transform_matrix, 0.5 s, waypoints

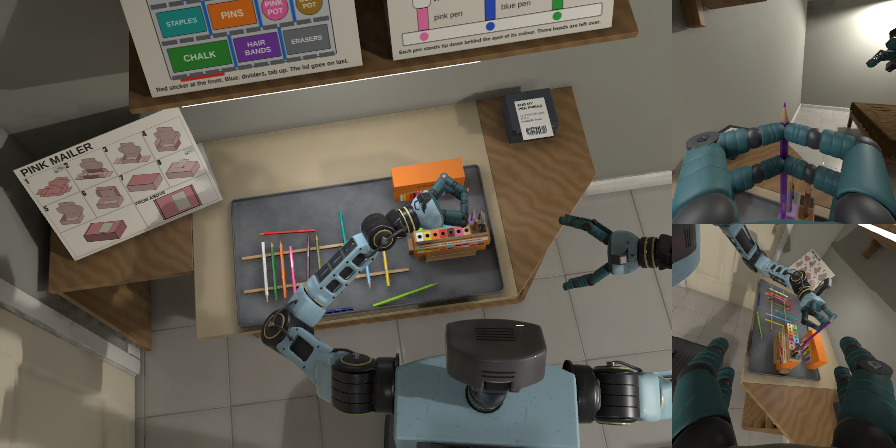R 356 -181 318, 15 88 -45, 87 10 49, 112, tips 19 -66 131, 19 66 131, -19 66 131, -19 -66 131. L 514 11 254, 44 -90 0, -90 -44 0, 0, tips 19 7 108, 19 -7 108, -19 -7 108, -19 7 108. Base. Camera -169 115 1729, 38 12 -92, 6 -99 -10
right matrix: -0.473 0.869 0.147 0.356 0.458 0.100 0.883 -0.181 0.752 0.485 -0.445 0.318; gripper: 0.112; thumb: 0.019 -0.066 0.131; index: 0.019 0.066 0.131; middle: -0.019 0.066 0.131; ring: -0.019 -0.066 0.131
left matrix: 0.003 -0.898 0.439 0.514 0.001 -0.439 -0.898 0.011 1.000 0.004 0.000 0.254; gripper: 0.000; thumb: 0.019 0.007 0.108; index: 0.019 -0.007 0.108; middle: -0.019 -0.007 0.108; ring: -0.019 0.007 0.108
base: 0.000 0.000 0.000

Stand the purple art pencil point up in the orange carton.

right matrix: -0.473 0.869 0.147 0.356 0.459 0.100 0.883 -0.180 0.752 0.485 -0.446 0.318
left matrix: 0.007 -0.898 0.440 0.511 0.001 -0.440 -0.898 0.007 1.000 0.007 -0.002 0.246; thumb: 0.019 0.002 0.104; index: 0.019 0.001 0.102; middle: -0.019 0.001 0.102; ring: -0.019 -0.001 0.102
